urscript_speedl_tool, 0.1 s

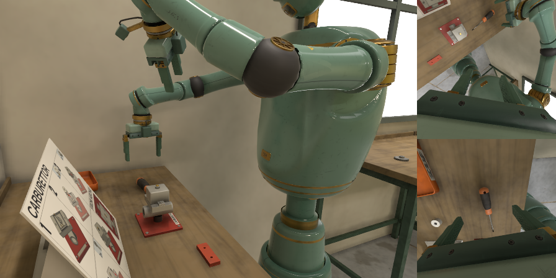R -233 312 1010, 0 100 0, 82 0 57, 110. L -85 21 716, 15 82 56, 21 -58 79, 60. Base. Camera 444, 1 23 97, 100 -3 0

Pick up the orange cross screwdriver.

speedl(in_tool([-0.005, -0.001, 0.073, 0.00, 0.00, 0.00]), a=5) # right
rq_move(0) # right
speedl(in_tool([-0.005, -0.042, 0.061, 0.00, 0.00, 0.00]), a=5) # left
rq_move(116) # left
set_base([0.000, 0.000, 0.00])
